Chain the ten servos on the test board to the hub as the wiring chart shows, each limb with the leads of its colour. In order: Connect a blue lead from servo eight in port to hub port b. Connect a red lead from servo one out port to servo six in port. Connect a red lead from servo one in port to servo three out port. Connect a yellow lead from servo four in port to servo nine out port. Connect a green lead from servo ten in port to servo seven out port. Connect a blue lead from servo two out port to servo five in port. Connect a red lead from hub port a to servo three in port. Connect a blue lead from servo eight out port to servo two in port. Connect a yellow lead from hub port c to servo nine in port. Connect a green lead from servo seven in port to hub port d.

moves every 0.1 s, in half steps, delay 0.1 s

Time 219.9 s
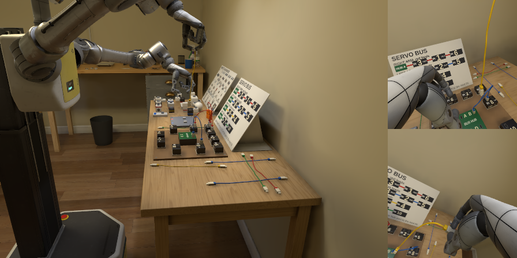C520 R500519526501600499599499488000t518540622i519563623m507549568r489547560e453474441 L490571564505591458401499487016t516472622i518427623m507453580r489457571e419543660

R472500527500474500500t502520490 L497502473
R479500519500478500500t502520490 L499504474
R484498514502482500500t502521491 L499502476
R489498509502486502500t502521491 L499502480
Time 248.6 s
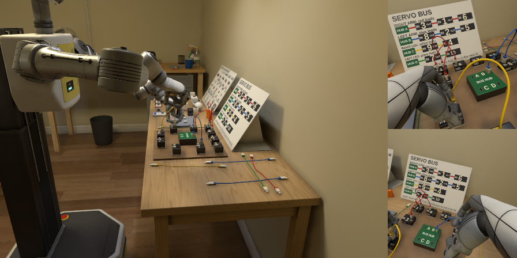C520 R484576531497592540600501505013t516530622i518572624m507547580r489544571e457524419 L478614580506591459402498482000t518461622i519438624m507451568r488453560e396567666

Lt499473485
Lt499473485
Lt499473486
Lt499473486
Lt499473486
R498500502 Lt499473486
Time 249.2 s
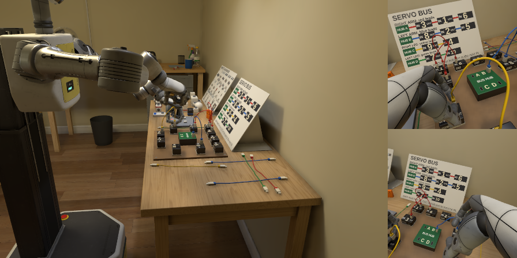C520 R484576531497592540600501505013t516530622i518572624m507547580r489544571e457524420 L478614580506592460402498481000t518461622i519438624m507451568r488453560e396567666

L498498502t499473486
Lt499473485
R496498497 L498498500t499473485
Lt499473486
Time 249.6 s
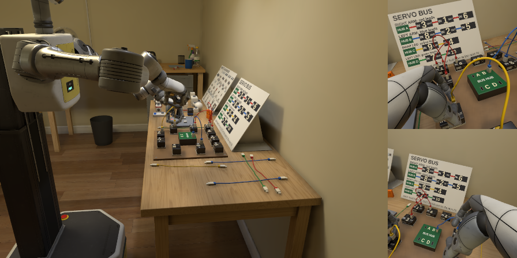C520 R484576531497592540600501505013t516530622i518572624m507547580r489544571e457525420 L478614580506592460402498481000t518461622i519438624m507451568r488453560e396567666

Lt499473486
L496506499498498498500t499473486
L494512499498494498500t499473486
R498498500 L494516501t499473486
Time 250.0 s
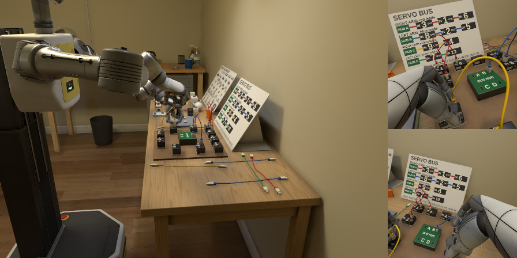C520 R483576531497592540600501505013t516530622i518572624m507547580r489544571e457525420 L478615580507591460402499480000t518461622i519438624m507451568r488453560e395568666

L496514499t499473486
L498516500t499473486
L496516497t503474488i505525484
L496516497t503474488
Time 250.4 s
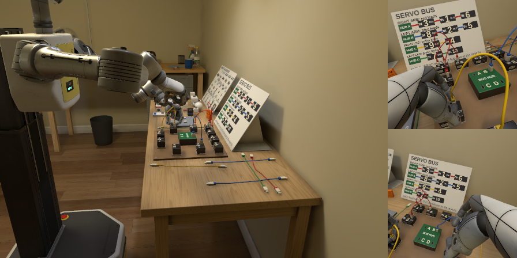C520 R483576531497592540600501505013t516530622i518572624m507547580r489544571e457524420 L478616581509591460402500478000t518461621i519438623m507451568r488453560e394570666

Lt503474488
Lt503473488
L496516497t503473488
Lt503473488
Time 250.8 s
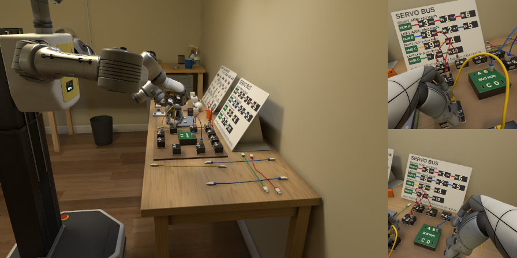C520 R483576531497592540600501505013t516530622i518572624m507547580r489544571e457525420 L478617581509591460402500478001t518462621i520438623m507451568r488453560e394570665

Lt503473488
L495516495t503473488
Lt503473488
Lt503473488
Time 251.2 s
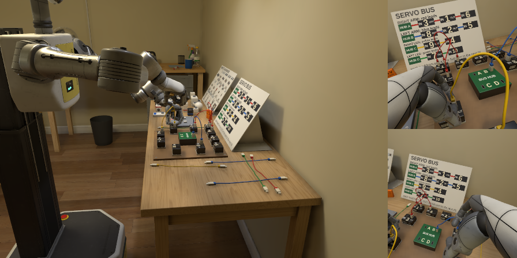C520 R483576531497592540600501505013t516530622i518572624m507547580r489544571e457525420 L478617581509591460402500478001t518462621i520438623m507451568r488453560e394571665

Lt503473488
Lt503473488
Lt503473488
L496516497t503473488
L496518497t503473488
Lt503473488
Lt503473488
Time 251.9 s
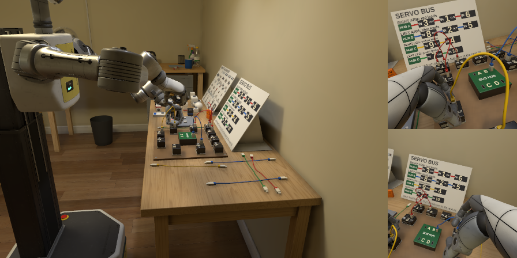C520 R483576531497592540600501505013t516530622i518572624m507547580r489544571e457525420 L478617581509591460402500478001t518462621i520439623m507451568r488453560e394571665

Lt503473488
L496512497t503473488
L497514496t503473488
L496516497500500502500t503473488
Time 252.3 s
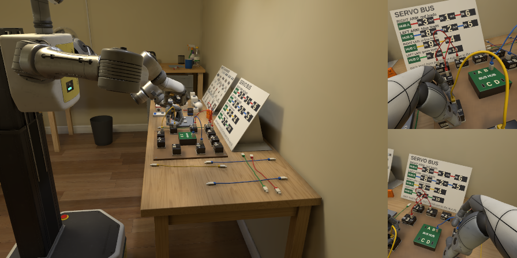C520 R483576531497592540600501505013t516530622i518572624m507547580r489544571e457525420 L478618581508591460402499478001t518462621i520438623m507451568r488453560e394571665

Lt503473488
L496518497t503473488
Lt503473488
Lt503473488
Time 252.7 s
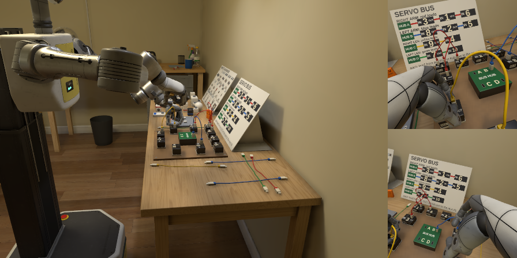C520 R483576531497592540600501505013t516530622i518572624m507547580r489544571e457525420 L478618581508591460402499478001t518462621i520439623m507451568r488453560e394571665

Lt503473488
R502500498 L497516496t503473488
R507500491498500500500 L497508496t503473488
R516502482496500499500 L494500497t502479492i503519489
R533504464492498499500 L494498497t501493498i501507497
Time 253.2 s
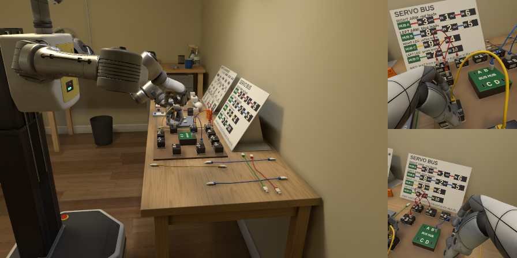C520 R484576530497592539600501505013t516530622i518572624m507547580r489544571e457524419 L478618581508591460402499478001t518462621i520439623m507451568r488453560e394571665

R547508448488498498500 Lt500501500i500501500
R559508433484498498500e480468471 Li499500500
R568510426482498498500 L496498499i500501499
R573510423480496497500 L495490505i500501499
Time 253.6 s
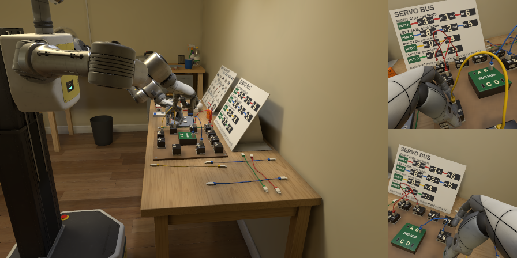C520 R495578518497595531600501507013t516530622i518572624m507547580r489544571e453521414 L478618580508591460402499478003t517463622i519437624m507451568r488453560e394571665

R573516421480496497500 L496480514t500501499i501500499
R571518422484498498500 L495464522t499506499i500496499m500500501
R570522424486498498500 L496450530t499508500i499492499m500501506r500502505
R571528422488498496500e493500493 L497436538t499505501i498493501m500502508r501503507
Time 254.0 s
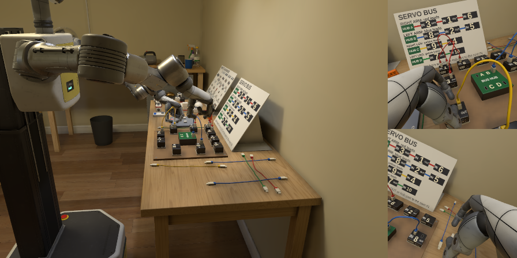C520 R510582502497598519600501509013t516530622i518572624m507547580r489544571e450517410 L477613584508591460402499478008t517466621i519434623m507451568r488453560e393567667

R571532422490498497500 L500422544m500501508r501503507
R571534422492500497500 L502412549t500500501m500500506r500501506e489410535
R571534422492500497500 L506404549t500500501e488400533
R571538422492500497500 L510404534500502500500m500500502
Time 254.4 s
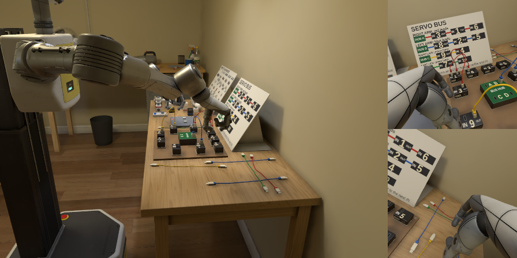C520 R526589486498599512599501511013t516530622i518572624m507547580r489544571e448517408 L478597593508591460402499478013t516470622i518428624m507453578r489456569e390553674

R568540424494500497500 L517410510500504500500t500501500i500499500r500500501
R570538424494500497500 L525416479500506500500
R571538422494500497500 L532422454500508500500t500501500
R571538422492498497500e519518523 L534434440500510500500t500501500i500499500m500500501
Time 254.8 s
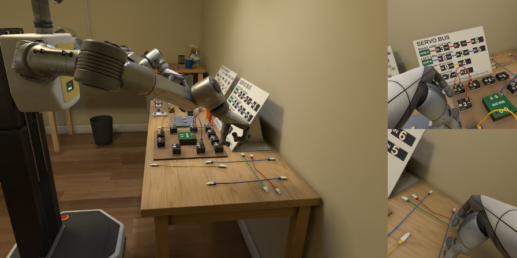C520 R540597470498600507599501511013t516530622i518572624m507547580r489544571e449520409 L482579593507591459402499481014t516471622i518427624m507453580r489456571e392539676

R568540426492498497500e524520529 L530444439498510500500t500501500
R565544432492500497500e529528538 L522458452t500501500
R559552437494500497500 L512474469
R549552446494500497500 L506484487500502498500
